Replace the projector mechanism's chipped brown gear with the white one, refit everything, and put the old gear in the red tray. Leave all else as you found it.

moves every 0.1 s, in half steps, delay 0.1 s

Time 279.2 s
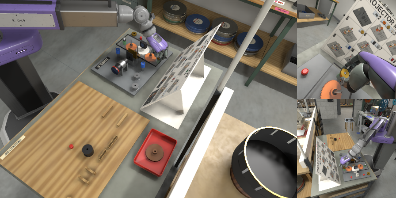C556 R526694449499600501580501440020t515531621i524567623m506565622r492529569l484530560e477642458

R502498498498624500500t503513496i499493499m500496499r500500497
R502498498498608502500t501505499i500498500m500498500r500501500
R500498498498578502500t501500500i500501500m500501500r500501502l501500501
R500498498498522502500t501500500r500500502
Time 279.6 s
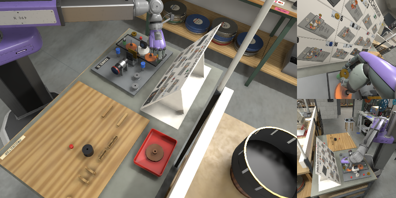C556 R526694449501600501513501401022t514529622i524566623m506565622r492528567l483530558e493642470

R500500498498466502500t501500499i500501499m500501499
R498498498500416500500i500502500m500501500
R496498498500390500500t501498499i500504500m500503500
R496496498500378500500t501493500i500507500m500508500r500501502l500500503
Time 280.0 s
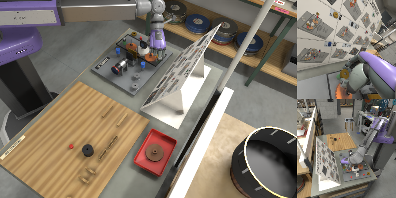C556 R526694449500600500524501403025t514527621i524568622m506567622r492528569l484530559e491642469

R498498500500378498500t501492500m500508500r499502505l499500505
R498498498502376498500t500494501i500503500m500505501l499502508
R498498498502374498500t500498501r499502504l499502507
R498496496502376498500r500501503
